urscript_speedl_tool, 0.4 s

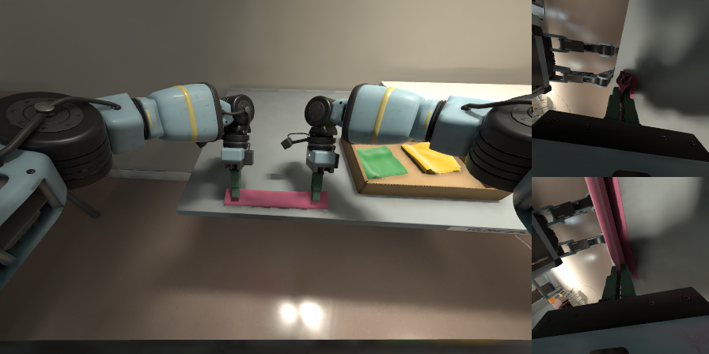R 131 407 292, -4 82 -58, 5 58 82, 4. L -80 408 303, -3 82 -57, 5 57 82, 4. Base. Head 0 49. Camera 439, 0 75 66, 100 0 0

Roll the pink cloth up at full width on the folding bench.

speedl(in_tool([0.001, 0.014, 0.000, 0.27, 0.00, 0.01]), a=5) # right
rq_move(249) # right
speedl(in_tool([0.000, 0.012, -0.002, 0.28, 0.01, 0.01]), a=5) # left
rq_move(247) # left
set_base([0.000, 0.000, 0.000])
set_head([0.00, 0.00])
